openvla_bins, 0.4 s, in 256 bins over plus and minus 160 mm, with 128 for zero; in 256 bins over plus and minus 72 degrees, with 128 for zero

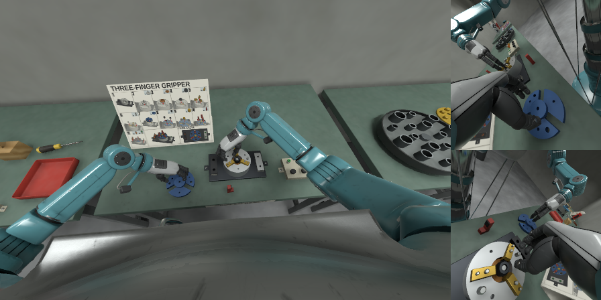R 17 22 631, 0 53 85, -93 32 -20, 26, tips 15 27 125, 24 67 126, 6 68 126. L -204 115 608, 0 53 85, -98 19 -11, 54, tips 15 -13 124, 24 -81 126, 6 -82 126. Base. Camera 651, 0 -53 -85

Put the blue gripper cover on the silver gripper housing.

183 98 112 128 143 152 77 128 128 128 128 128 128 128 128 128 131 130 137 128 128 128 143 128 128 128 128 128 128 128 128 128 128 128 128
